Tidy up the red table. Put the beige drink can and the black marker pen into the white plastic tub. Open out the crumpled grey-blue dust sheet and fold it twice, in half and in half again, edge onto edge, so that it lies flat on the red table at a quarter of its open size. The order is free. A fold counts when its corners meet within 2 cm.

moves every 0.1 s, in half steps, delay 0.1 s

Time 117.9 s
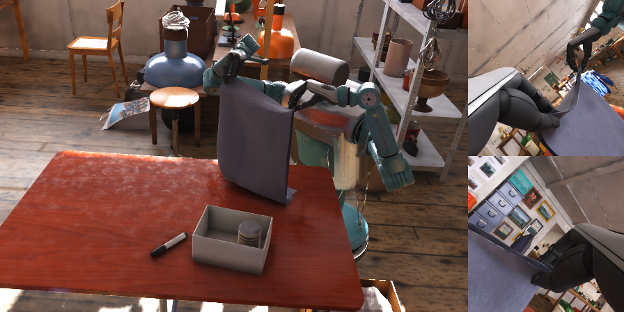C531 R499635594473569433474428436001t516533625i523550625m505549626e485670682 L550639557433573516571568483000t514463626i520449626m504448626e633681536

R468560453513508494500 L468562453496496490500
R468560453513506494500 L468562455496496490500
R468564453513506494500 L468564455498496490500
R468564455512508496500 L469564456498496490500
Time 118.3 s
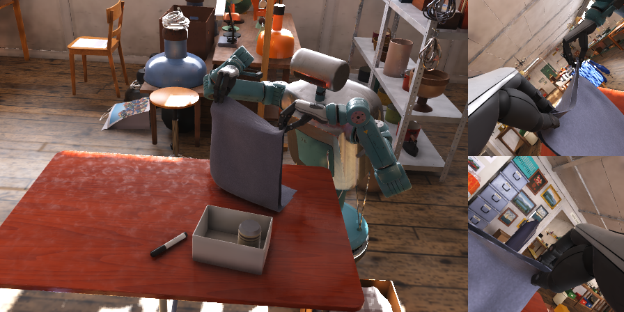C531 R492648584473576441468436431001t516533625i523550625m505549626e485674678 L543652547438578513576563484000t514463626i520449626m504448626e632687535

R470564454512508496500 L469564456498496490500
R470564454511506494500 L469564456498496490500
R468564455513506494500 L469564456498496490500
R469562456511506494500 L469562458497496492500
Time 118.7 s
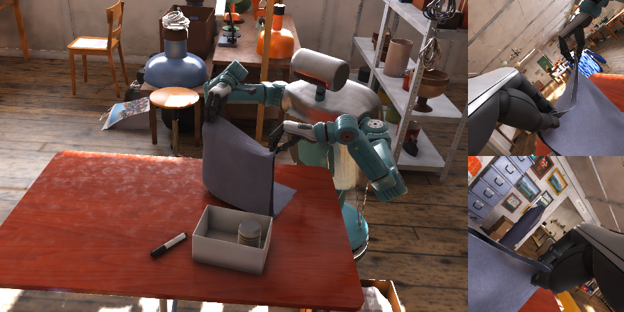C531 R485662574474582450462443427001t516533625i523550625m505549626e486679673 L536666538444582511581557485000t514464626i520449626m504448626e630692536

R474552464509506494500 L474554464497496492500
R479540473508506497500 L479542471
R489522484 L489522484499498496500
hold
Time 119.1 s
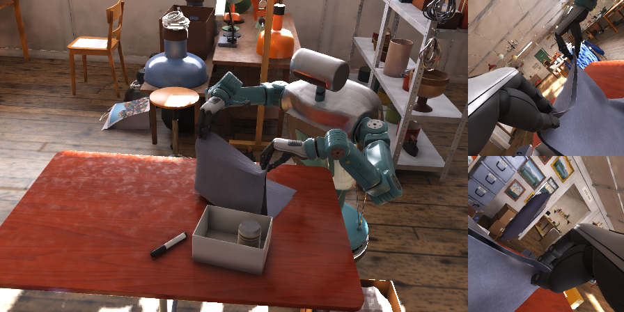C531 R480673567474586457457450425001t516533625i523550625m505549626e488682667 L531677531447585509584553486000t514464626i520449626m504448626e627695536

R500500502500500500500
L502500500
hold
hold
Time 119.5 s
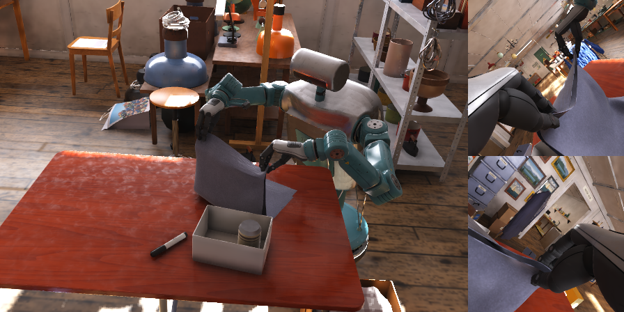C531 R480673567474587457456450425001t516533625i523550625m505549626e488682667 L531677531448585508584553487000t514464626i520449626m504448626e627695536

hold
hold
hold
hold
